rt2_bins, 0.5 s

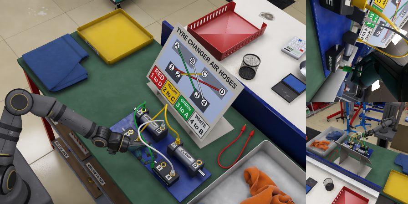R 538 -249 106, 2 -92 -39, 99 -3 12, 0, tips 14 31 91, 15 46 92, 5 38 53. Base. Camera 93 -708 1315, 41 45 -80, 77 -64 4

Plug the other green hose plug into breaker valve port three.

0 155 121 132 131 128 129 255 128 128 128 128 128 128 128 128 128 128 128 128
